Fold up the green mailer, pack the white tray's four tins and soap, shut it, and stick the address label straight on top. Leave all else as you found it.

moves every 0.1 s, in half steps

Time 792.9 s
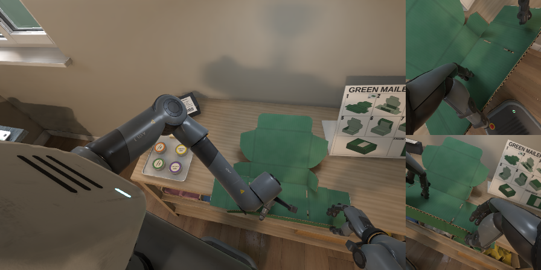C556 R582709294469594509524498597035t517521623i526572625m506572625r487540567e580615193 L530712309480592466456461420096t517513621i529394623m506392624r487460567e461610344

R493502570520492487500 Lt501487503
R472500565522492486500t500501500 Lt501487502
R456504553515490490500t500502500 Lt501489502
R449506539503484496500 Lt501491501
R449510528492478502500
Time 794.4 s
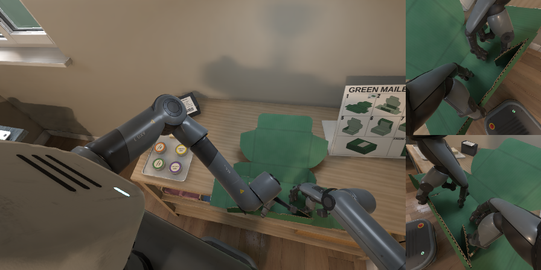C556 R560711309471592476470516594033t518523624i526572625m506572625r487540567e587624219 L530712309480592465455460420088t519497623i529394623m506391624r487460567e461610344

R549450519504508500500
R541446509511512499500t499499500
R530448502513516500500
R518462499512514501500t499500500
R510486501
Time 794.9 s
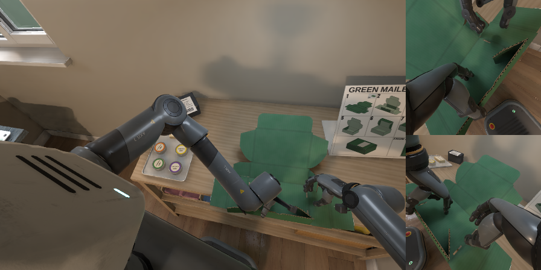C556 R569698311470594487481507598034t517521624i526572625m506572625r487540567e589615213 L530712309480592466455460420088t519497623i529394623m506391624r487460567e461610344

hold
hold
Lt500504500m500494499
Lt499508501m500499500
Lt500500502m500499500
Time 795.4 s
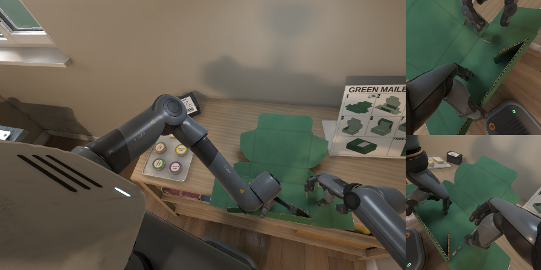C556 R569698311469594488481507598034t517521624i526572625m506572625r487540567e589615213 L530712309480592466455460420094t518503624i529394623m506392624r487460567e461610344

Lm500499500
Lt500495501
hold
hold
hold
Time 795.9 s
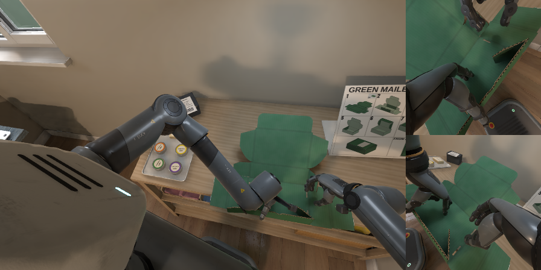C556 R569698311469594488481507598034t517521624i526572625m506572625r487540567e589615213 L530712309480591465456459420096t518511622i529394623m506391623r487460567e461610344

hold
hold
R538516486514506501500 L496514502489500506500t500496501
R573530472528510501500 L497512504486500508500t500499500m500501500
R585536460532512501500 Lt500501500m500499500
R581536456533512498500 L497514499491500505500m500498500
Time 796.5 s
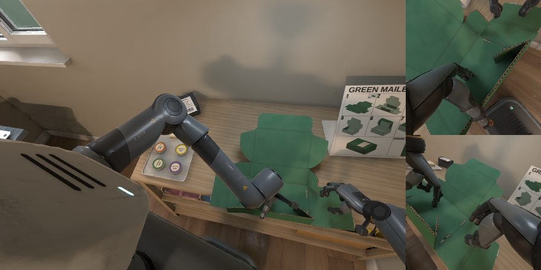C556 R583703306468594509489487598034t517521624i526572625m506572625r487540567e587616206 L531712309478590462456456422096t518514621i529394623m506393622r487460567e460610344

R572536452534512495500 Lt500500501m500497501
R563536448533512494500
R554538441531512494500 L494512497m500495501
R547542436530510493500
R535544435532510492500 Lm500494501
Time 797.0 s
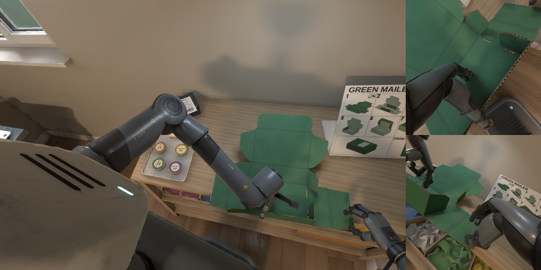C556 R599712292476588542497457590034t517521624i526572625m506572625r487540567e570634193 L531712310478590461457456422096t518514621i529394623m506393623r487460567e460610344

R522546436534510491500 Lt500499500m500493501
R513548436533508489500 Lt500499499m500492500
R505550438531506490500 Lt500498499
R496552443531506490500 Lm500491500
R489552451533506489500
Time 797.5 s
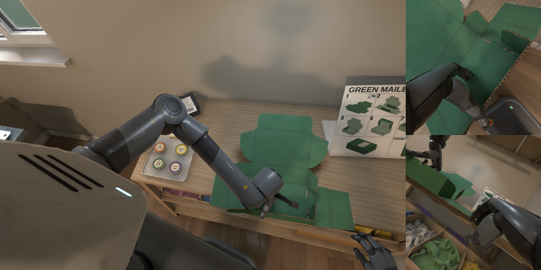C556 R603724275488571569498430571034t517521624i526572625m506572625r487540567e553650196 L531712309478590461456456422096t518515619i529394623m506392624r487460567e460610344

R486550471530506488500 Lm500490499
R484546495528506489500 Lt500496502
R494528526518502495500 Lm500490498
R507510551e525502546 Lm500490498
R515500558e519498531 Lm500489498
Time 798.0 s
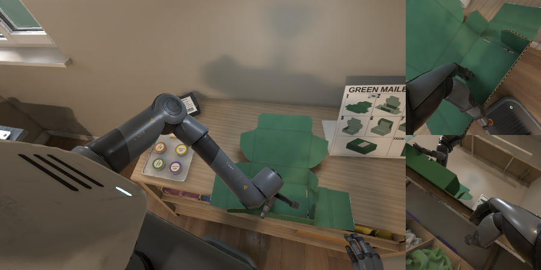C556 R602731280495558581496419558034t517521624i526572625m506572625r487540567e556656213 L531711309478590461457455422096t518514620i529394623m506391624r487460567e460610344

R515500553e513498527
R509500534e507500517
Lt501497502m500488498
hold
Lt500498501m500487497
R504498503m500501500 Lt500499500
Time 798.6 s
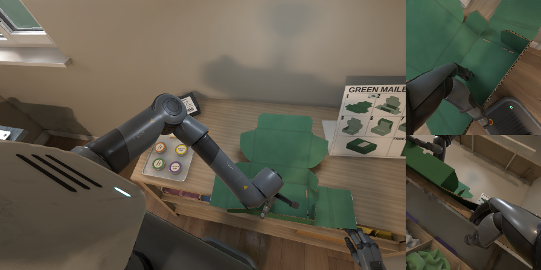C556 R603730285494558581496419558034t517521624i526572625m506572625r487540567e557656217 L531711309478590461457456422096t518513621i529394623m506391623r487460567e461610344

R511476508499496498500
R514450513498492496500 Lt500499500m500487497
R508438514498484496500 Lt500499500m500486497
R497434515499476494500 Lt500499500
R489438517499470489500e517478468 Lt500500501
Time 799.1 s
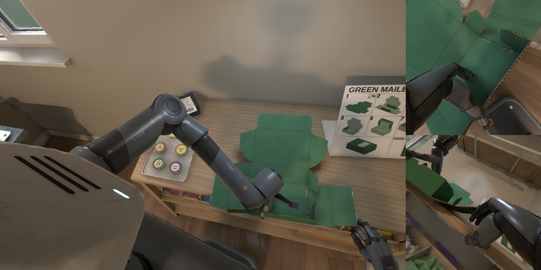C556 R603717287487560579486420558034t517521624i526571625m506572624r487540567e556653207 L531711309478590461457456422096t518514620i529394623m506390623r487460567e461610344

R483442523498468488500e522476474 Lt499500500
R479446528497468486500i500502499 Lt499500500
R474452532499468485500 Lm500487497
R469462535499468482500 Lm500487497
R464468538497470479500
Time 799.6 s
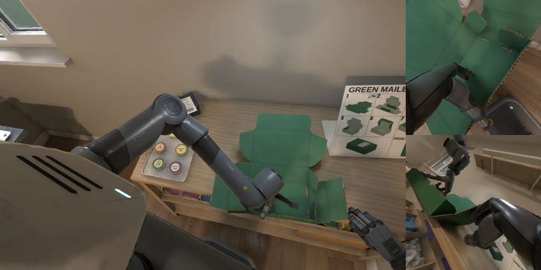C556 R595703294473564572457425551035t517521624i526572624m506572624r487540567e561648203 L531711309478590462457456421096t518516620i529394623m506389623r487460567e461610344

R458474536497472477500
R455478531497472477500i500501501e517484493
R451482527497472479500e517484493
R445486525497470479500 Lt499498501
R446496522498470476500
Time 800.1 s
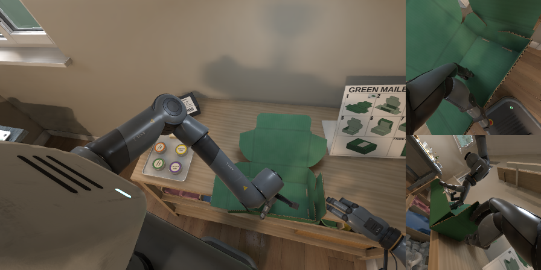C556 R581698301469572562430439536035t517521624i526572625m506572624r487540567e565644201 L531711309478590462457456421096t518515620i529394623m506389623r487460567e461610344

R451504522497472474500 Lm500488498
R457510521499474473500 Lt499498501
R464516517500476475500
R479514511499484485500
R492508507i501507501 Lt500498501
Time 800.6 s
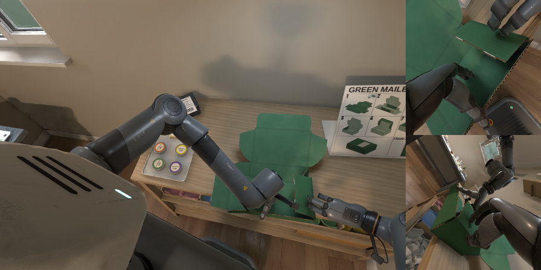C556 R571699304473578556412456519032t517521624i525567624m506572624r487540567e568643203 L531711309478590462457456421096t517515621i529394623m506389623r487460567e461610344

Ri501508502 Lt500497501
Ri501509502
Ri501509502
R506508503i501508501
R510510501 Lm500489498
